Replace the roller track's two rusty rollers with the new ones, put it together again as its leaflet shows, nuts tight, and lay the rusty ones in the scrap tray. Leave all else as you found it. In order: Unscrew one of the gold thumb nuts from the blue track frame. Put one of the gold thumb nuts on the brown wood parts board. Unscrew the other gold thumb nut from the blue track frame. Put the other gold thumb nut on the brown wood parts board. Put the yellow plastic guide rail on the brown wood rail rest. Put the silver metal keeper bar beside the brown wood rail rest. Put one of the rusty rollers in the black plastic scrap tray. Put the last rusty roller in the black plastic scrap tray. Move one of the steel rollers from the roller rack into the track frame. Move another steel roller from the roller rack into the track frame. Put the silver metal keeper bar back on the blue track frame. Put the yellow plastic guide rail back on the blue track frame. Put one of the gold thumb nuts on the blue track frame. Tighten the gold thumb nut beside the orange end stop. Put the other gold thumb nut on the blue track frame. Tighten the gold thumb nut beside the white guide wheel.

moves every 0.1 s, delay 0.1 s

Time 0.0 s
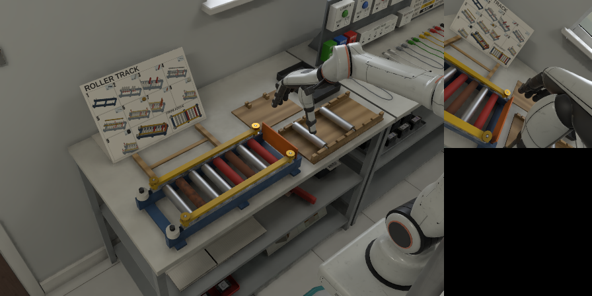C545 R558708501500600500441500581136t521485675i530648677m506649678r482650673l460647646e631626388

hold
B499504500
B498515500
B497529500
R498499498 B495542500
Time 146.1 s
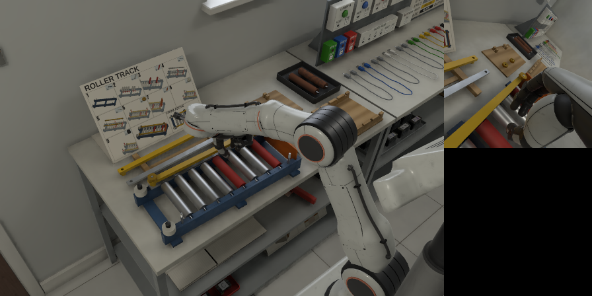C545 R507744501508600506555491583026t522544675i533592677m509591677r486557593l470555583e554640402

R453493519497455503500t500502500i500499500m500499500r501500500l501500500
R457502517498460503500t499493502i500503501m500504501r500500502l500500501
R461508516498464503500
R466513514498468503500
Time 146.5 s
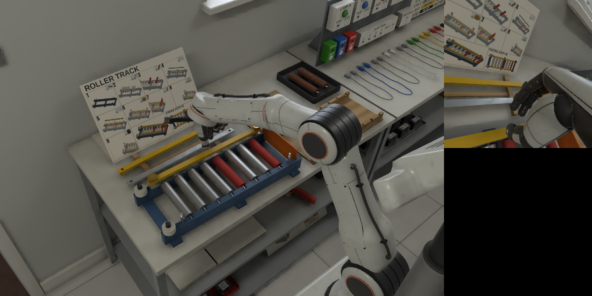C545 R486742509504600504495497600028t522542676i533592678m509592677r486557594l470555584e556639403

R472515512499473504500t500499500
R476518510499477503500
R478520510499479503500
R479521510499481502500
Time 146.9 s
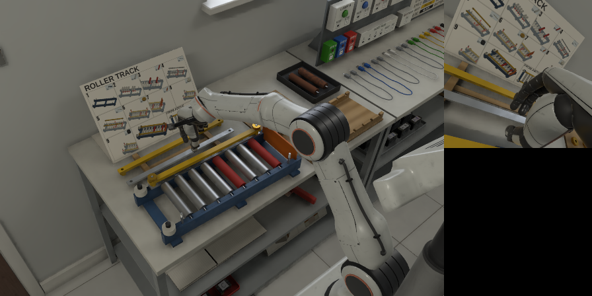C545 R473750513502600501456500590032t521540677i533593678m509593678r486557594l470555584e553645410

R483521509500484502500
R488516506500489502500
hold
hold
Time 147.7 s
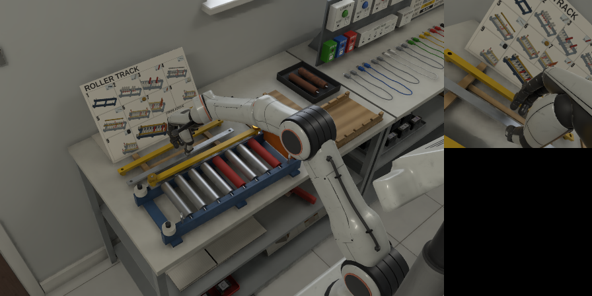C545 R467759517500600500439500579032t521540677i533593678m509593678r486557594l470555584e550652418

R500522499
R500513500500500501500
R500504500
R501502499t500503500i500498500m500498500
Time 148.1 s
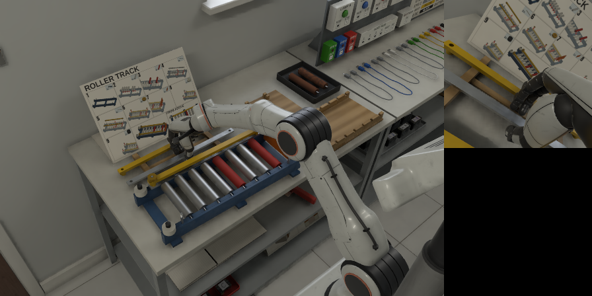C545 R466767517499600500439500579032t521540677i533593678m509593678r486557594l470555584e548655421

Rt500509500i500492500m500492500
Rt500511500i500488500m500489500
Rt500504499i500498499m500499499r500500499
R501499500t502516495i499493498m500494497r500500497l501501498
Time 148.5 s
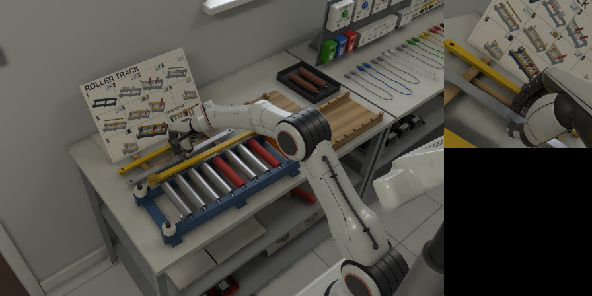C545 R466767517499600500439499579017t521547677i534585679m509586678r486557594l470555584e548656421

Rt504532487i497487494m499487493r500500496l501501496
Rt505539483i497480493m499481492r500500496
Rt504538483r500500496l501501496
Ri497480493r500500496l501501497
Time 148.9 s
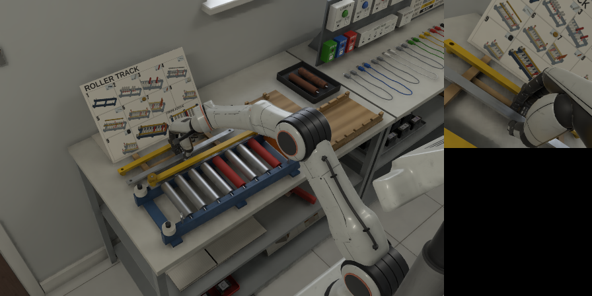C545 R466767517499600500439500579013t522551675i533586677m508586677r486557590l470556581e548656421

Rm499482492r500501496l501501497
Ri497480492r500501496l500501497
R500496500
R500483501t504537484r500501496l500501497
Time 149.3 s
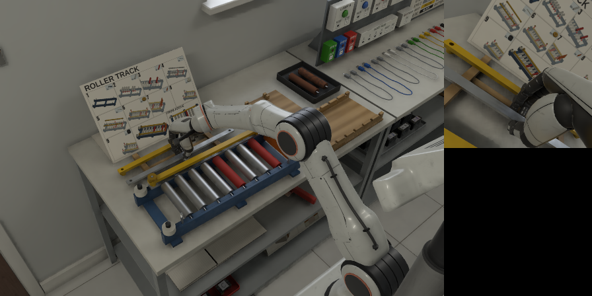C545 R466767517499600500439500579013t522551675i534586678m508586677r486558585l470558576e548656421

R501466501500501500500
R504450497500506500500m500481491r499501497l500501497
R507447492500511500500
R510462488500516500500m499481491r499502498
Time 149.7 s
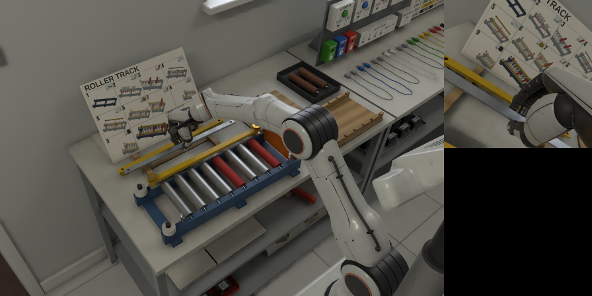C545 R467752516499600500444499583013t521551675i534585677m509586677r486559581l469559573e550651417

R513482487499521499500
R513492487499523499500
R513492487500523499500
R516492484500528498500
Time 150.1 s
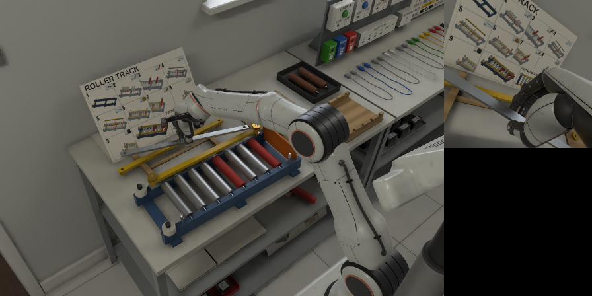C545 R472744511498600500472499596013t521551675i534585677m509586677r485560580l469559572e553644409

R519494481499534498500
R520495478500539499500
R523497475499544498500
R525499474499546498500
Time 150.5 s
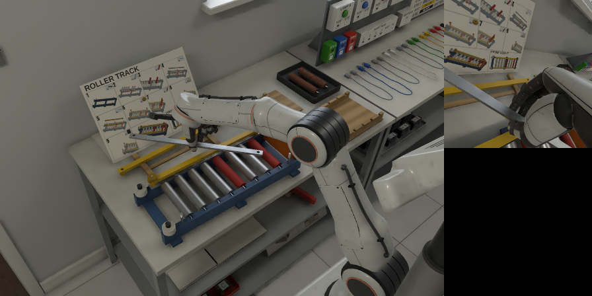C545 R480741502497600501525500597013t521551675i534585677m509586677r485560580l469559572e551642403

R526502473499547498500
R526503472498548498500
R526502473497548498500
R526501474497548498500
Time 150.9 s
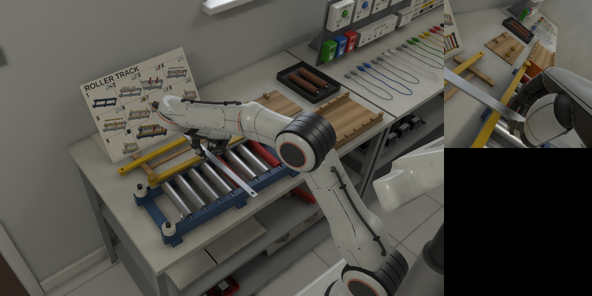C545 R491742491497600502582501557013t521551675i534585677m509586677r485560580l469559572e545645404

R527501473497548498500
R528502472498548499500
R529502472498549499500
R528500474497548499500
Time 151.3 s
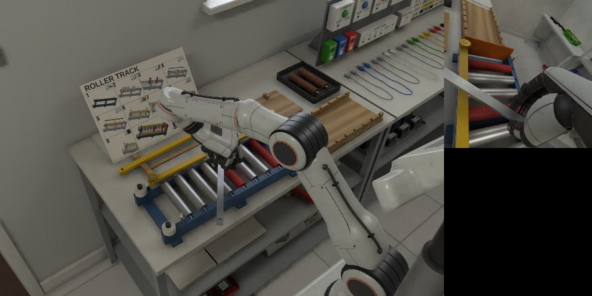C545 R502742479498600502599502488013t521551675i534585677m509586677r485560580l469559572e543650409

R527500474497547500500
R527500475497544500500
R522500479498535500500
R515499485498524500500
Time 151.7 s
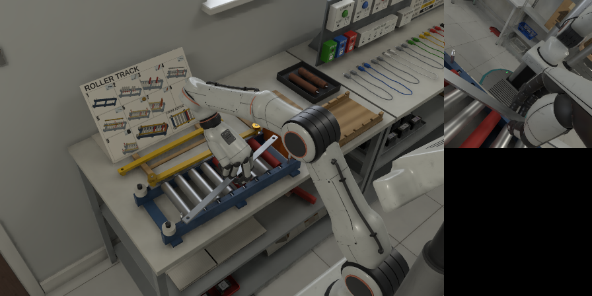C545 R513742468499600501571502429013t521551675i534585677m509586677r485560580l469559572e550648413

R508499492498512500500
hold
R501500499
R501499499499500500500t506537484m499480490r500501499
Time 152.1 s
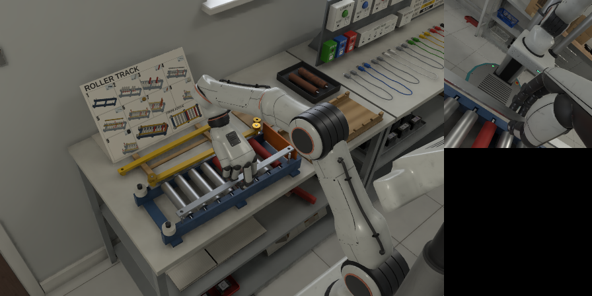C545 R515742466499600500559501419013t521551675i534585677m509586677r485560580l469559572e554646413

hold
hold
R502501500500502500500
R503502501499503500500
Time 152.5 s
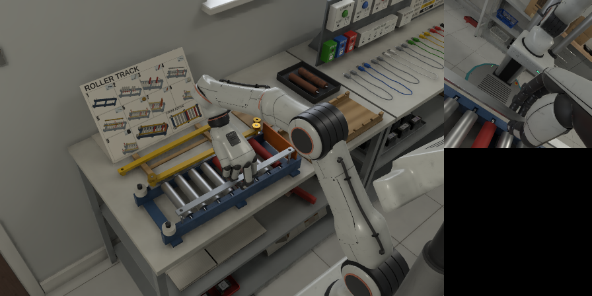C545 R515742466499600500558500419013t522551676i534585677m509586677r486561579l469559572e553646413

R503502501
R501501500
hold
hold
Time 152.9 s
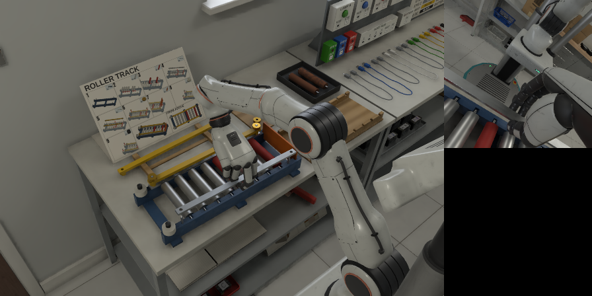C545 R516744466499600499556499417013t522551676i534585677m509586677r486561579l469559572e553647414

hold
R501497499501500500500
R500497499501499500500
R500498499
R501500499
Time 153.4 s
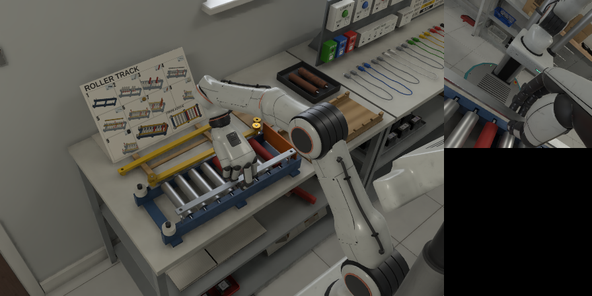C545 R516743466499600500557500418013t522551676i534585677m509586677r486561579l469559572e553646413

hold
R501500500
R501499500
hold
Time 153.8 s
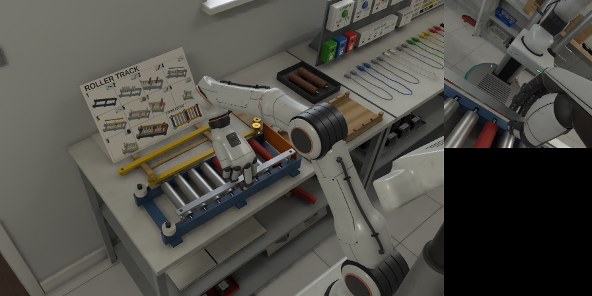C545 R515744466499600500557500418013t522551676i534585677m509586677r486561579l469559572e553647414

hold
R501500500
R501501500501499499500
R501501499
R500501499500500500500
R501501500
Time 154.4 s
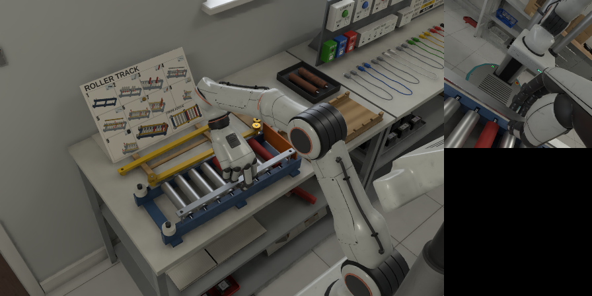C545 R516745466500600500558500418013t522551676i534585677m509586677r486561579l469559572e553647413

R501502500
R501502499
R500501499
R500500500
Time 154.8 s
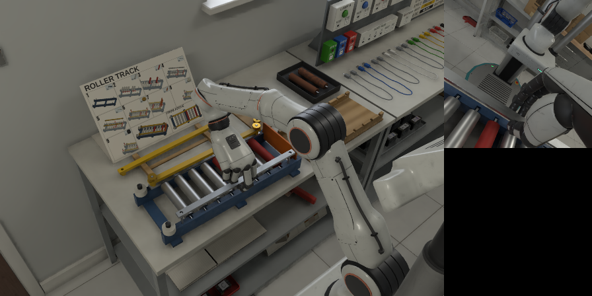C545 R516746466500600500558500418013t522551676i534585677m509586677r486561579l469559572e553647414

hold
hold
hold
R502502498
R502505498
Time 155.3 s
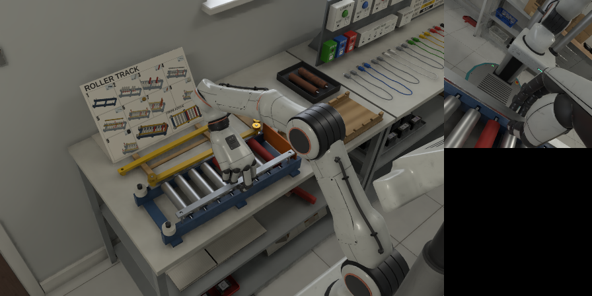C545 R515746466500600500557500418013t522551676i534585677m509586677r486561579l469559572e553647414

R502506499
R501506500
R501503500500500501500
R501500499
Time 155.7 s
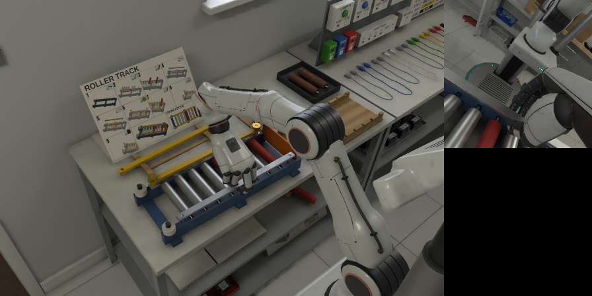C545 R516749466500600500557500418013t522551676i534585677m509586677r486561579l469559572e552648415

hold
hold
R501503499
R502506499
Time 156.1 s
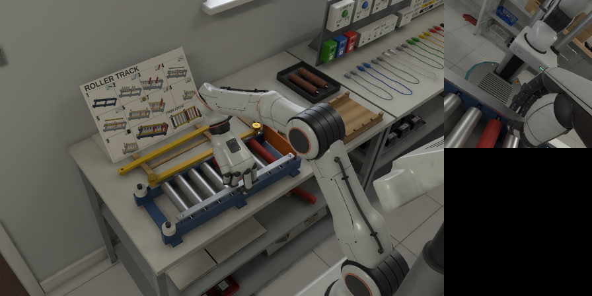C545 R516750466499600500558500418013t522551676i534585677m509585677r486561579l469559572e552648414

R502508499
R502507499
R502506499
R501506499
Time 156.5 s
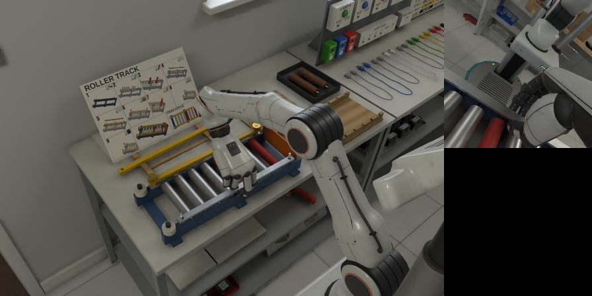C545 R516753466500600500558500418013t522550676i534585677m509585677r486561579l469559572e552649415

R501507499
R501507499t503528489i497486495m499485493
R502504499t501510497i499495499m500495498
R502502499t500499500i500501500m500501500
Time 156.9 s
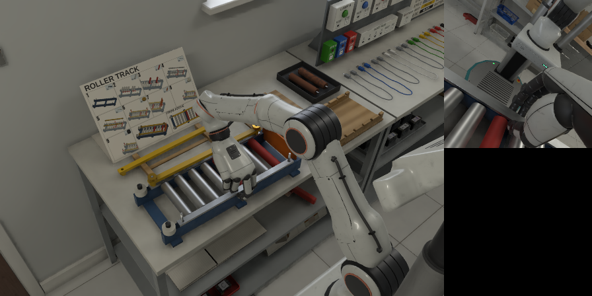C545 R516756466500600500557500418013t522550676i534585677m509585677r486561579l469559572e551650416

Rt500499500
R501500499t500499500i500502500m500502500
Rt501499500i500503500m500503500
Rt501493500i500506500m500506500r500499502l500499502
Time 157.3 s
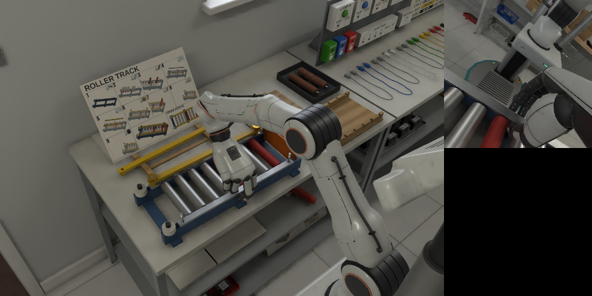C545 R516757466499600500557500418018t521547676i534587677m509587677r486561579l469559572e551649416

Rt500492500m500505501
Rt500492500r500497508l501497507
R500497500500499500500t500492501i500503501m500503501r500498506l501498504
R497486503500495500500t501493500i500504500m500503500l501498507
